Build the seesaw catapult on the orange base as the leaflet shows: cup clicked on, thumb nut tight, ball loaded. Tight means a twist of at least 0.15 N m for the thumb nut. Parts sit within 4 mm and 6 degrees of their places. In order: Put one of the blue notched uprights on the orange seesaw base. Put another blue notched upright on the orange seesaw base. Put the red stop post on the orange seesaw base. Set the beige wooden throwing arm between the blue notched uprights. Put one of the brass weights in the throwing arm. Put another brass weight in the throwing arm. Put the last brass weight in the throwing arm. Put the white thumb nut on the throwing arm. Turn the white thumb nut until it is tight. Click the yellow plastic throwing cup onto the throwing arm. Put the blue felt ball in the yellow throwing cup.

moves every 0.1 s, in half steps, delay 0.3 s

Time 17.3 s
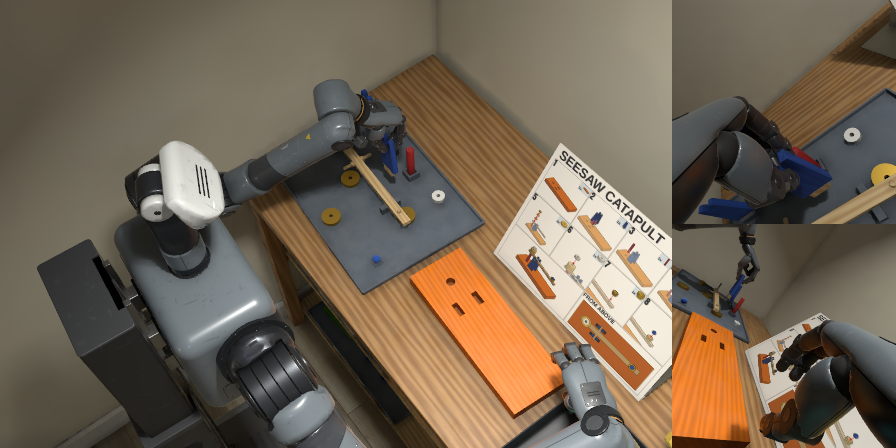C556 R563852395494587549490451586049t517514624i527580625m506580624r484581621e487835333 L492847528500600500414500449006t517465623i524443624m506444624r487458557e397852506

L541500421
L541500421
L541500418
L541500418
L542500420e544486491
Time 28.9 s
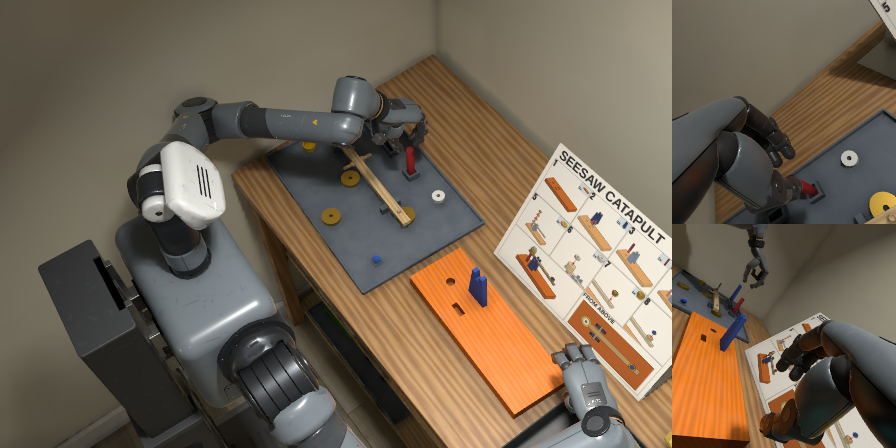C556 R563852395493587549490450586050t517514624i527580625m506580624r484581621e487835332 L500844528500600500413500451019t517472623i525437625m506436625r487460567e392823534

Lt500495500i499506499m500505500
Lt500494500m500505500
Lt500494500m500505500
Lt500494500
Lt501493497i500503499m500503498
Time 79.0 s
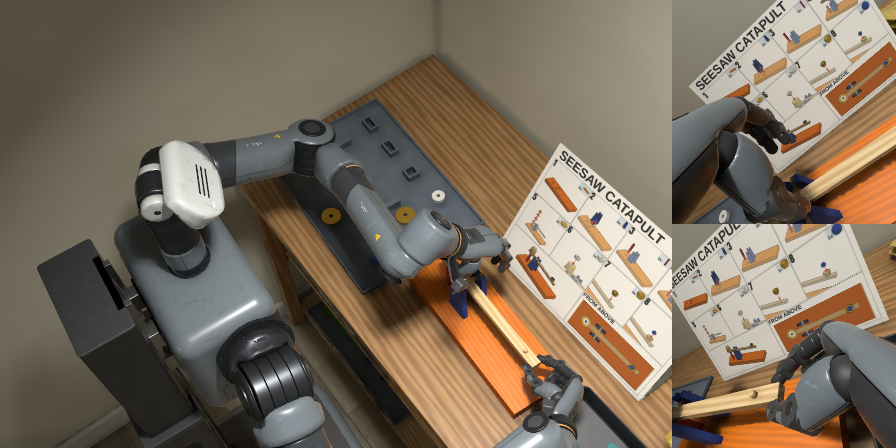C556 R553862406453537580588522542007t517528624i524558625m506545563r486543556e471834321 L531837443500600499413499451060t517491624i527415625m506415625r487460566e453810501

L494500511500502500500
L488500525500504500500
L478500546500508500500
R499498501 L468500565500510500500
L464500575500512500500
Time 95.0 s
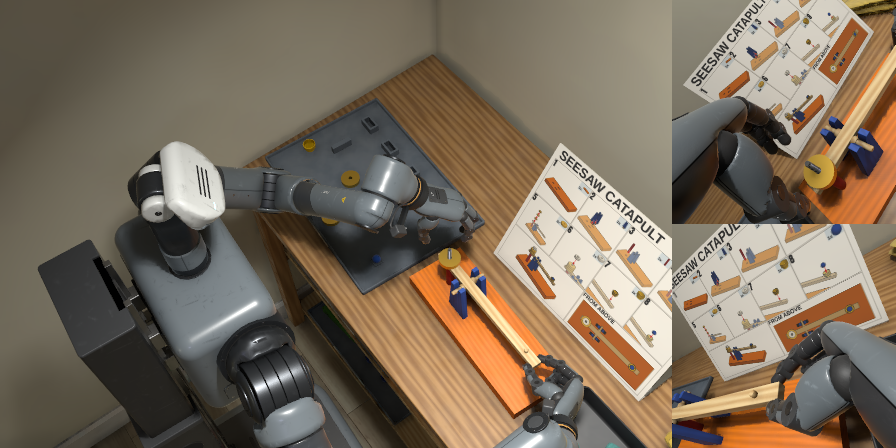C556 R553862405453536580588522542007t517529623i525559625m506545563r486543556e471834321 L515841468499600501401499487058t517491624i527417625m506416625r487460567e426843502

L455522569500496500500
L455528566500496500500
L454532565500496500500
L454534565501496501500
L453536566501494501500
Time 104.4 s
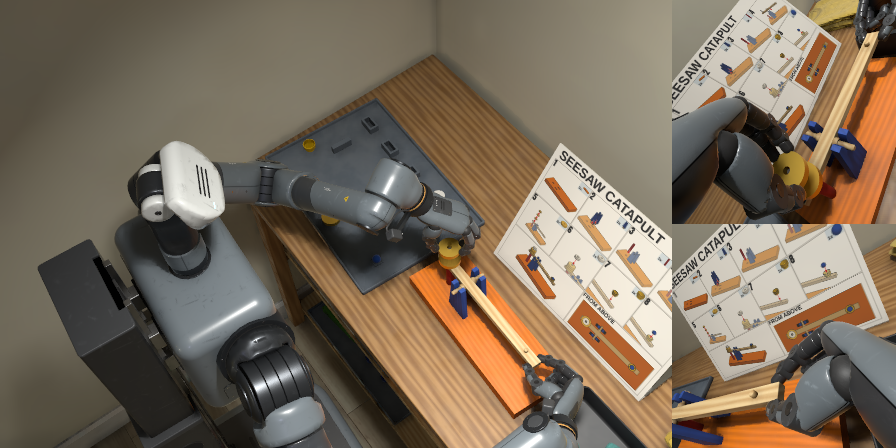C556 R553862406453537580588522542007t517529623i525558625m506545563r486543556e471834321 L518846463500600500400500506036t517481623i526429625m506428624r486458556e426842505

hold
hold
L500500500
L500504500
L499510499
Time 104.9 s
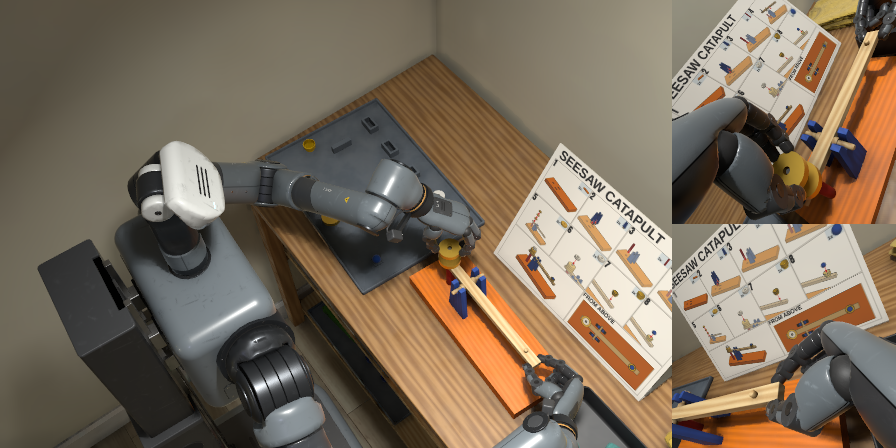C556 R553862406453537580588522542007t517529623i525558625m506545563r486543556e471834321 L518846463500600500400500506036t517481623i526429625m506428624r486458556e425842505

L500514500
L499516501
L499516501
L500516500
L499514499
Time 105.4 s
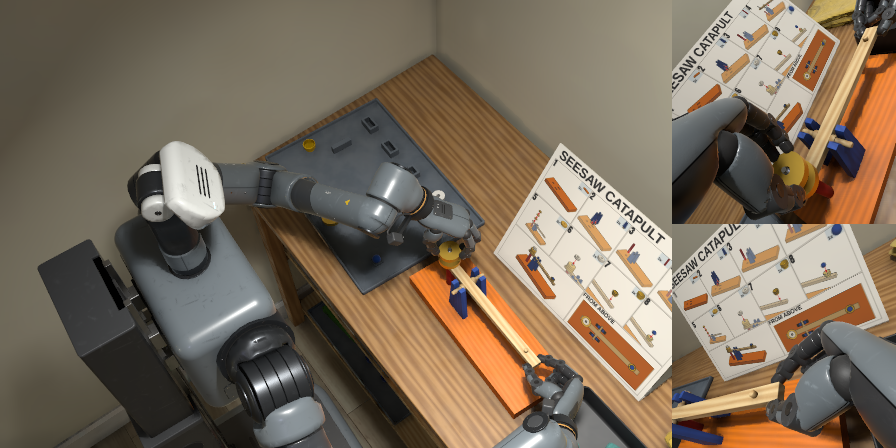C556 R553862406453537580588522542007t517529623i525558625m506545563r486543556e471834321 L518849463500600500400500506036t517481623i526429625m506428624r486458556e424842505

L499510499
L500506500
hold
hold
Lt501488498i500505499m500505499
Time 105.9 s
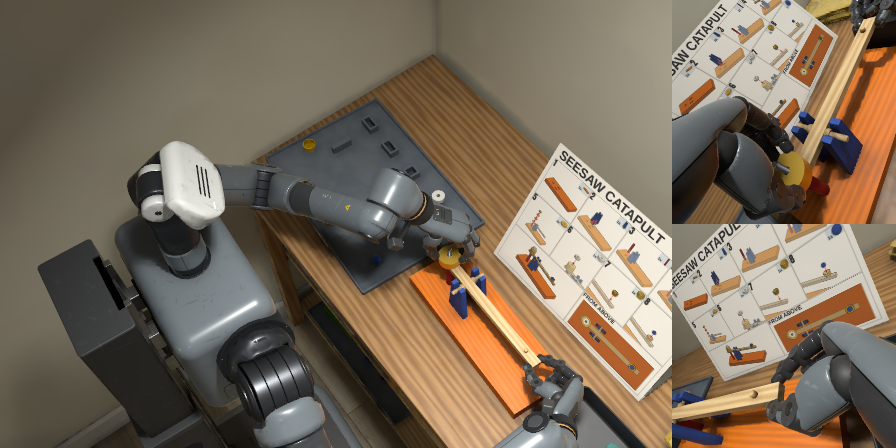C556 R553862406453537580588522542007t517529623i525558625m506545563r486543556e471834321 L518853463500600500400500506036t517481623i526429624m506428624r486458556e423844505

Lt500496500i500502500m500502500
Lt500501500i500499500m500499500
Lt500501500i500499500
L499502501t500501500i500498500m500498500
Lt500502500i500498500m500498500
Lt500505500i501493500m500493500r500501502
Lt500508500i501489500m500490500r500501505
Lt500506500i501491500r500501505
Lr500501506
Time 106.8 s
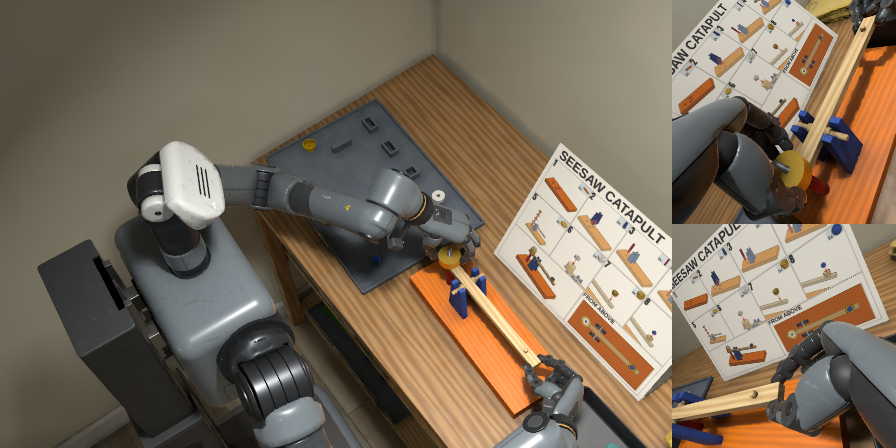C556 R553862406453537580588522542007t517529623i525558625m506545563r486543556e471834321 L518853463500600500400500506041t516484624i526427625m506426625r486458556e422844505

Li500499500r500501505
Lt501500500r500501504
hold
Lr500500501
hold
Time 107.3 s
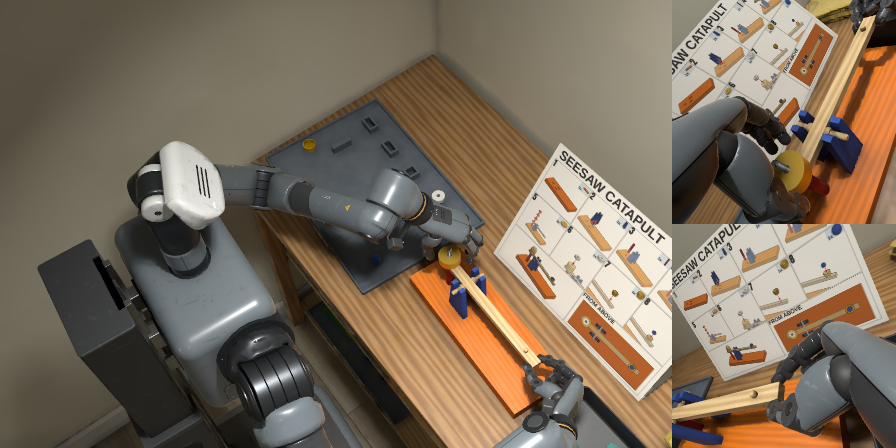C556 R553862406453537580588522542007t517529623i525558625m506545563r486543556e471834321 L518853463500600500400500506059t516491624i527416625m506416625r487460564e422844505

hold
L500492500
L500482500
L500466500
L499456499
L494454506
L488458520
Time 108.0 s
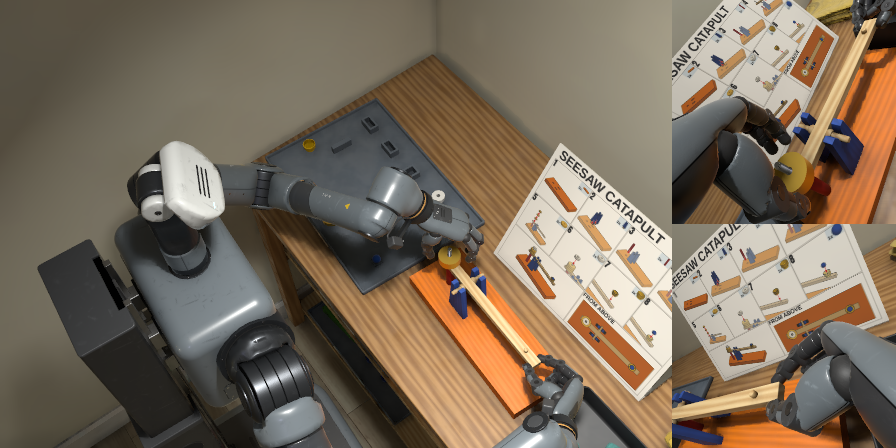C556 R553862406453537580588522542007t517529623i525558625m506545563r486543556e471834321 L518851463500600500400500506058t517491624i527416625m506416625r487460566e423843505

L476474538
L465488553
L470496546
L480498531
L491498514
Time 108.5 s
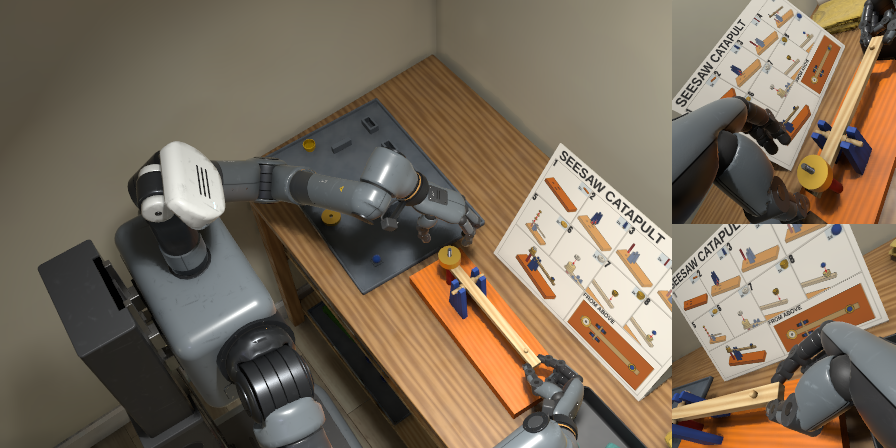C556 R553862406453536580588522542007t517529623i525558625m506545563r486543556e471834321 L515841467500600500400500506058t517491624i527416625m506416625r487460566e424841508

hold
L500500500
hold
hold
L497504503
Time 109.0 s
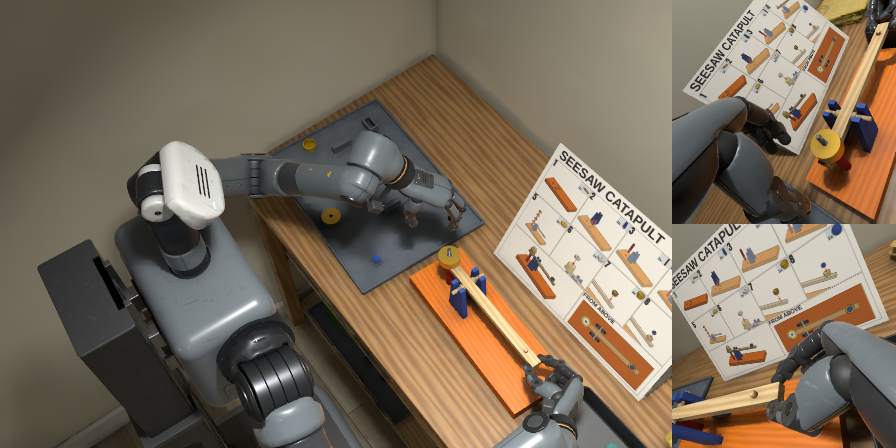C556 R553862406453537580588522542007t517529623i525558625m506545563r486543556e471834321 L510840475500600500400500506058t517491624i527416625m506416625r487460566e419842511

L493510510497498500500e486512494
L488520520496494499500e472520491
L481530529494490497500e455526491
L470538541492488497500e439530489
L461546549492486497500e427534485
L451554556493484499500e415534479
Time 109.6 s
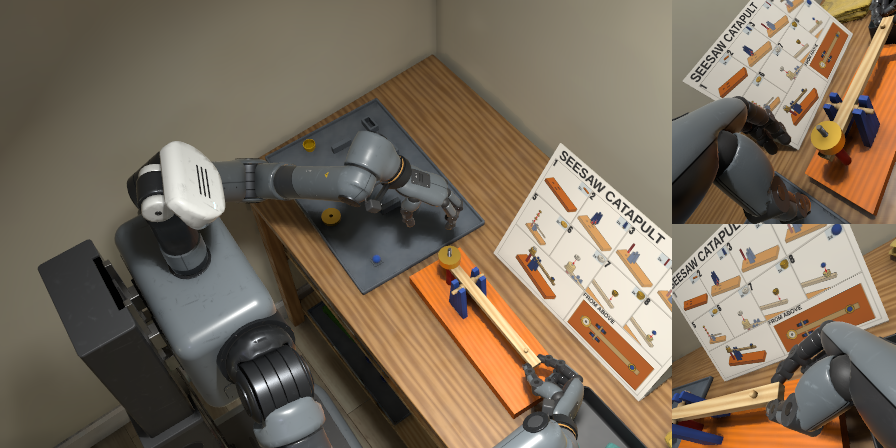C556 R553862406453537580588522542007t517529623i525558625m506545563r486543556e471834321 L508843478501600498400501503058t517491624i527416625m506416625r487460566e415844510

L441558560494482500500e406530475
L431560561497480500500e399524471
L423560561500478500500e394518466
L419556560501480501500e394508463
L414552556506482503500e400498463
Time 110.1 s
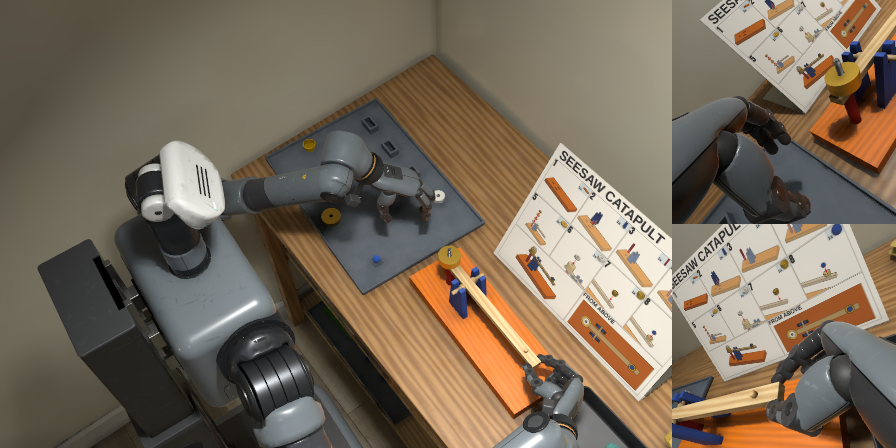C556 R553862406453537580588522542007t517529623i525558625m506545563r486543556e471834321 L495857492503600491401502487058t517491624i527416625m506416625r487460566e394853505

L415544550507482504500e407492462
L419536543507484504500e418488465
L427530535507488504500e431484469
L440522528507492504500e444484474
L453516521506494506500
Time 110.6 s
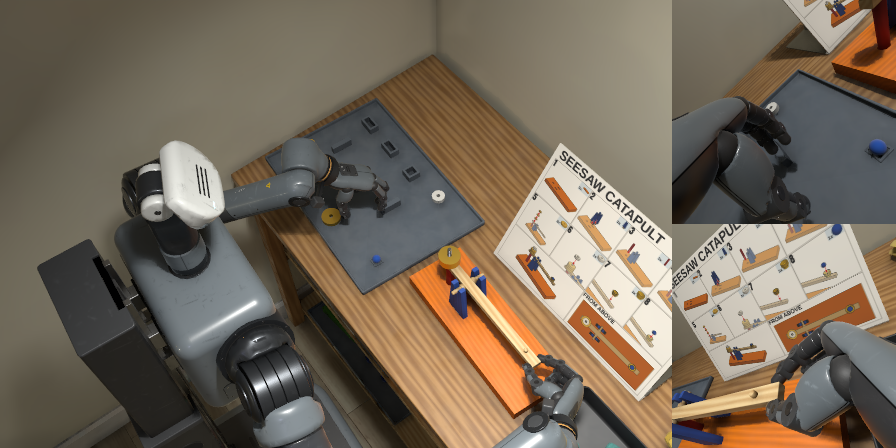C556 R553862406453537580588522542007t517529623i525558625m506545563r486543556e471834321 L472871508503600495405502469058t517491624i527416625m506416625r487460566e365854494

L470510512504496504500
L486504505
hold
hold
hold
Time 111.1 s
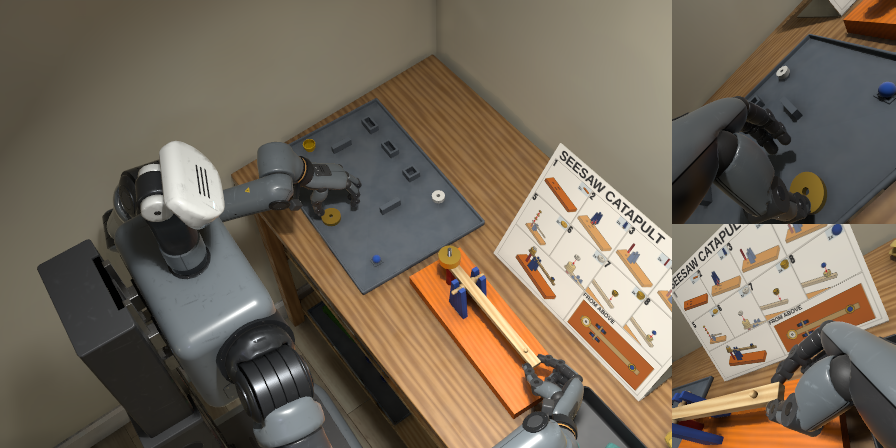C556 R553862406453537580588522542007t517529623i525558625m506545563r486543556e471834321 L459876513500600500407500464058t517491624i527416625m506416625r487460566e351850488

L497504497
L493510496
L487514496
L484518496
L487520496
L493520499
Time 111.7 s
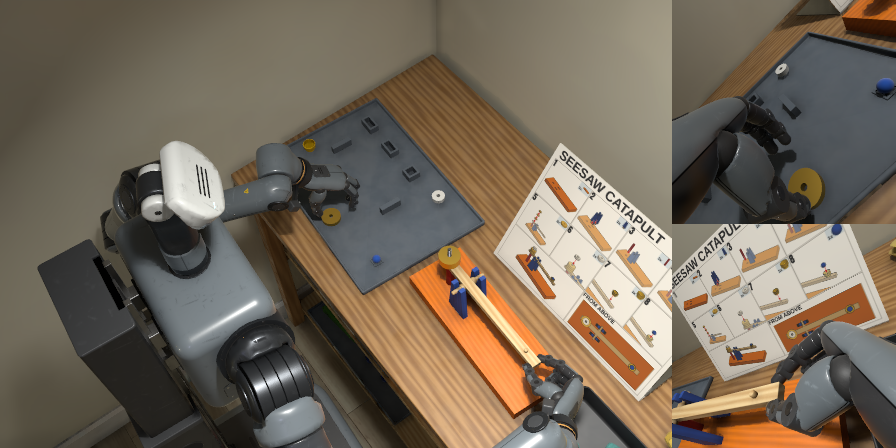C556 R553862406453537580588522542007t517529623i525558625m506545563r486543556e471834321 L458877513500600500407500464058t517491624i527416625m506416625r487460566e350850487

L497520500
L499516499
L499516499t500499500
hold
L499518501
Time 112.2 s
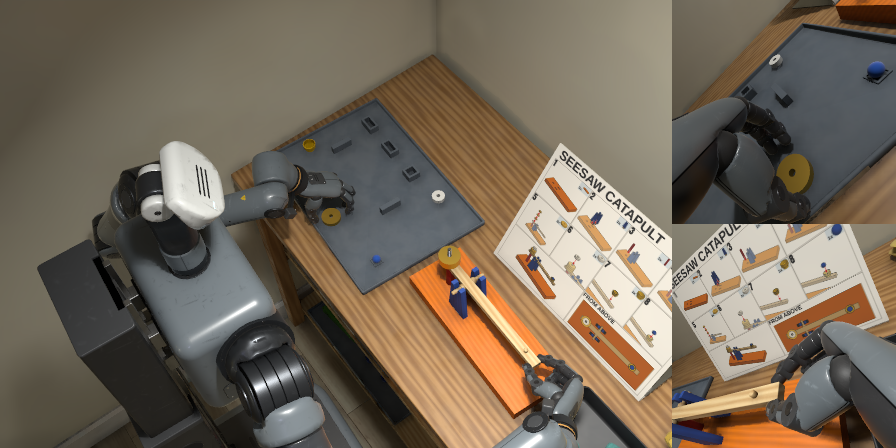C556 R553862406453537580588522542007t517529623i525558625m506545563r486543556e471834321 L455882513500600500407500463059t517491624i527416625m506416625r487460566e347849484

hold
hold
L497512500t501498501
L497508500
L497500500
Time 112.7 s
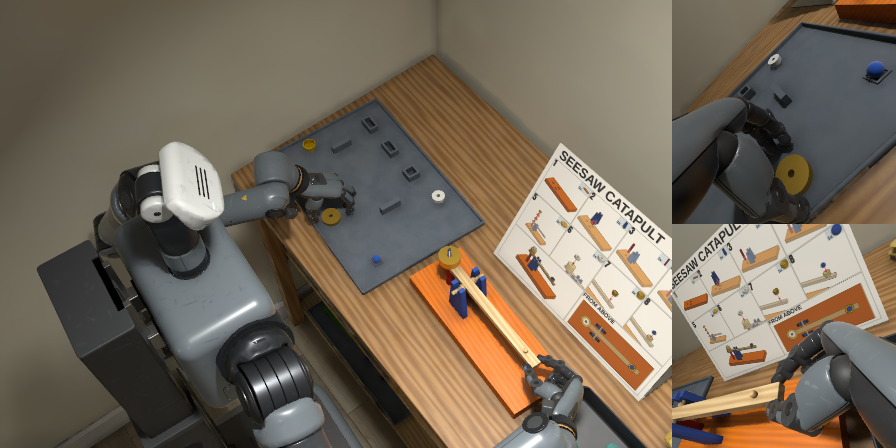C556 R553862405453537580588522542007t517529623i525558625m506545563r486543556e471834321 L456882512499600500407499464059t516492623i527416625m506416625r487460566e347849485

L497492500501496499500t501498500
L500488500501488499500
L501490501501478499500t500501500
L501494501501472499500
L501498501501468499500
L500500500500466500500
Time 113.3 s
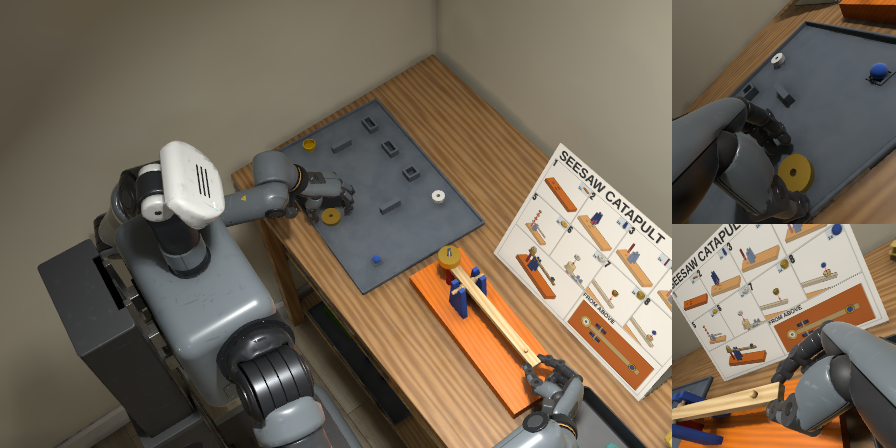C556 R553862406453537580588522542007t517529623i525558625m506545563r486543556e471834321 L455881512499600500408499460057t517489624i527416625m506416625r487460566e347850483

L499500501500466500500
L500500503500468500500
L501498501500468500500
L500498500500468500500
L500500500500468500500
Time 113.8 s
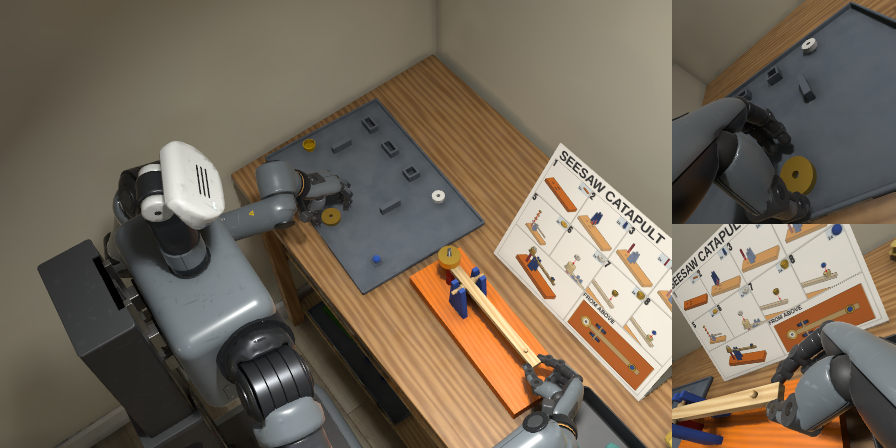C556 R553862406453537580588522542007t517529623i525558625m506545563r486543556e471834321 L455880513500600500425500434058t517490624i527416625m506416625r487460566e353854474

L501500501501466501500
L501500501501468501500
L500504500500476500500e517506495
L500506500500484500500e507502507
L499510501500492500500
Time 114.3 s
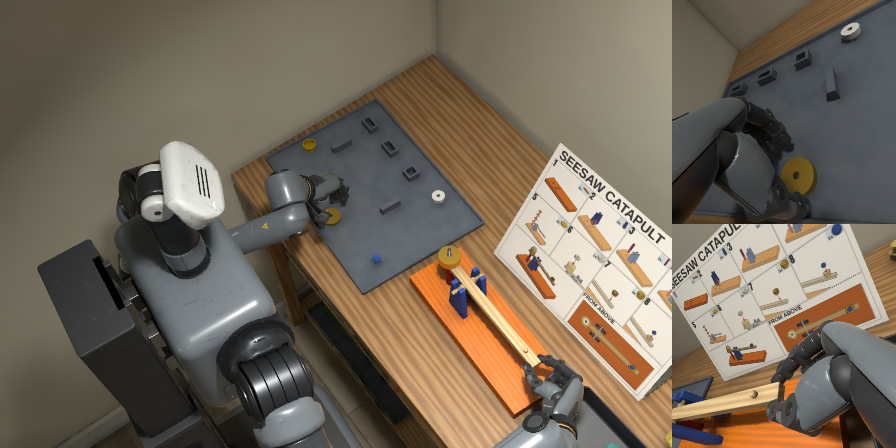C556 R553862406453537580588522542007t517529623i525558625m506545563r486543556e471834321 L455880513500600500449500414058t517490624i527416625m506416625r487460566e360858467

L499514501
L500514500
L500512500
L500510500
L500506500
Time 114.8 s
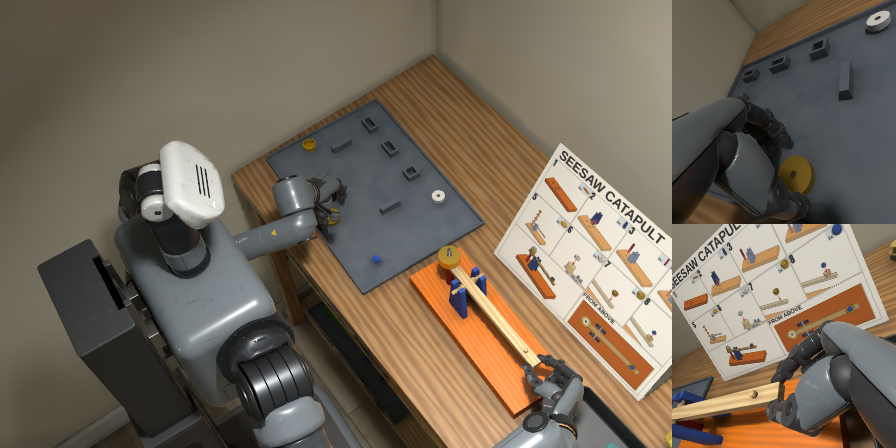C556 R553862406453537580588522542007t517529623i525558625m506545563r486543556e471834321 L455882513500600500462500408058t517490624i527416625m506416625r487460566e362859466

L500502500
hold
hold
Lt500497500i500505500m500505500
hold
Li500505500m500505500
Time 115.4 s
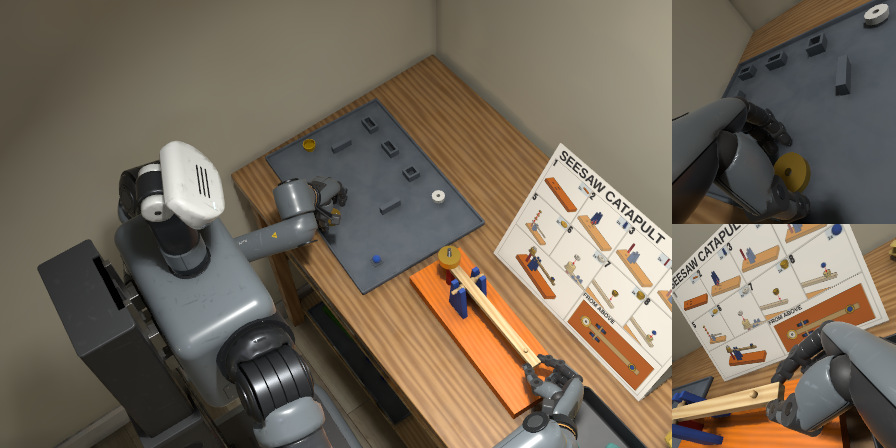C556 R553862406453537580588522542007t517529623i525558625m506545563r486543556e471834321 L455884513500600500462500408058t517490624i527416625m506416625r487460566e362859466

Lt500497500i500505500m500505500
Lt500497500i500505500m500506500
Lt500496500i500505500m500506500
Lt500496500i500505500m500506500
Lt500496500i500505500m500506500
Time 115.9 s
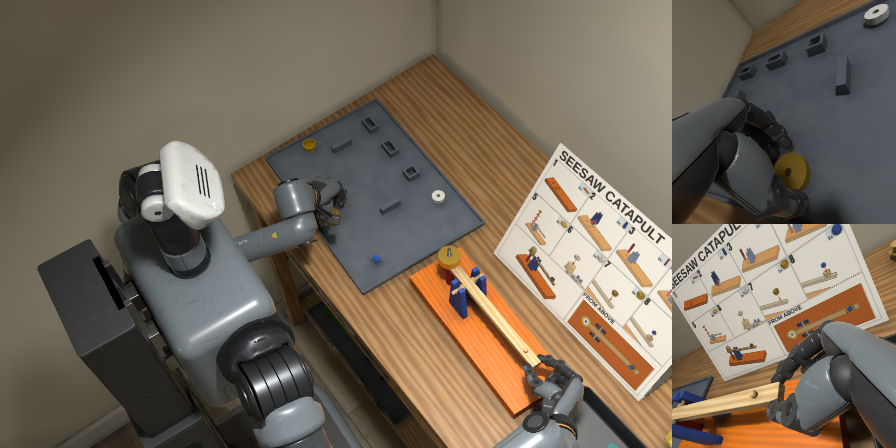C556 R553862406453537580588522542007t517529623i525558625m506545563r486543556e471834321 L455884513500600500462500408047t517487624i526423625m506423625r487460566e362859466

Lt500501500i499505500m500506500
Lt500498499i500501499m500501499
Lt500491498i500502499m500503498r500500499
Lt501483498i500504499m500505498r500500497
Lt501482497i499507499m500508498
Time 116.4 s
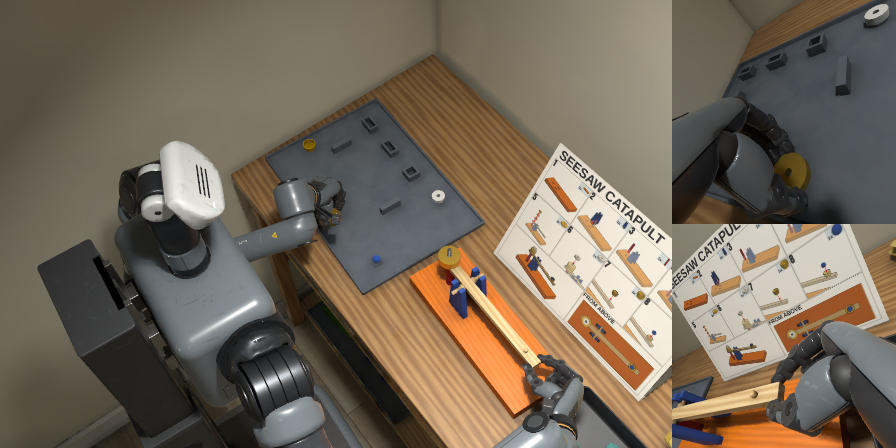C556 R553862406453537580588522542007t517529623i525558625m506545563r486543556e471834321 L455884513500600500462500408039t517486624i526430625m506431625r487460566e362859466

Lr500500497
Li499509498m500510497r500500497
Lt501484497r500500497
Lr500500497
L499500499
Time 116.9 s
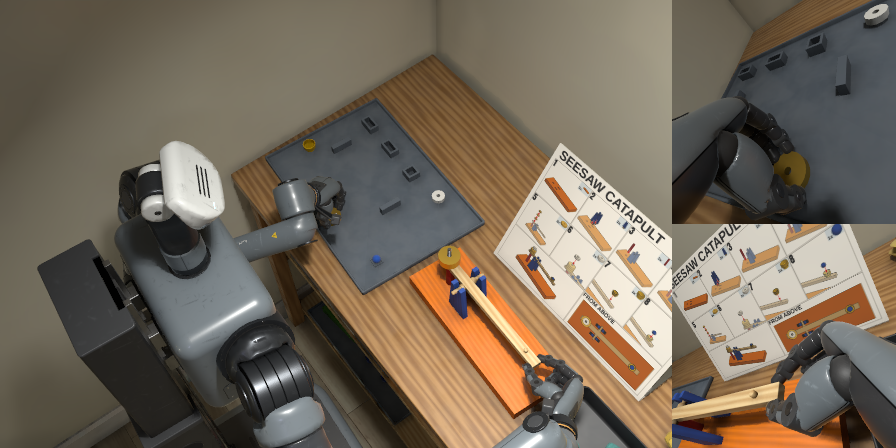C556 R553862406453537580588522542007t517529623i525558625m506545563r486543556e471834321 L455884513500600500461500408036t517482624i526429625m506430625r487460563e362859466

Lm500509497r500499497
hold
hold
L499500499r500499499
hold
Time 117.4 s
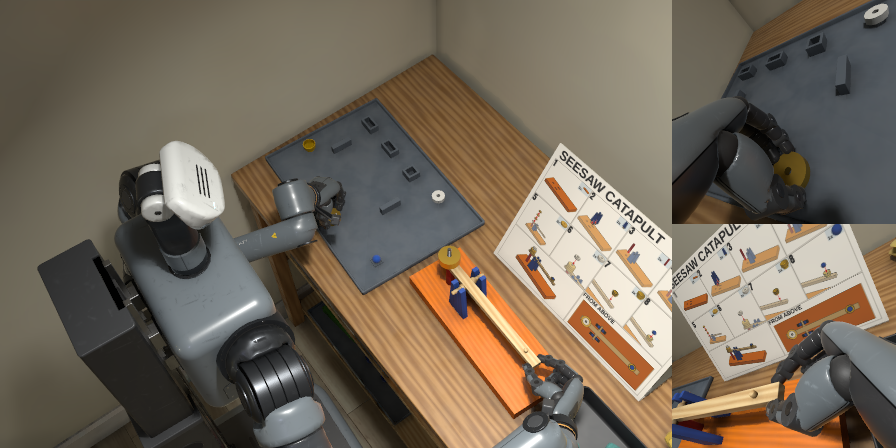C556 R553862406453537580588522542007t517529623i525558625m506545563r486543556e471834321 L455884513500600500462500408036t517482624i526430624m506430625r487459558e362859466

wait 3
L500496500
L500492500
L500484500
L501478499
L507476499500504500500
L514474497500510500500
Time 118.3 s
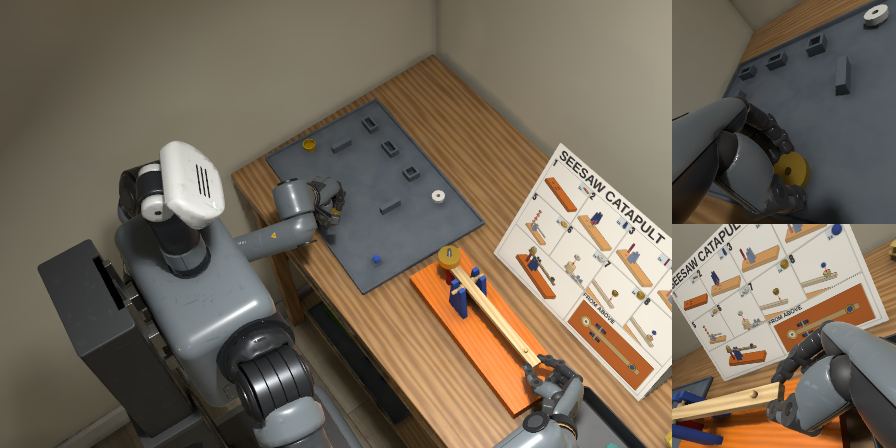C556 R553862406453537580588522542007t517529623i525558625m506545563r486543556e471834321 L455883513500600500462500408036t517482624i526430624m506430625r487458557e362859466

L526476495500518500500
L535480491500526500500
L540482489500530500500e522504537
L540480489500530500500
L540480489500530500500
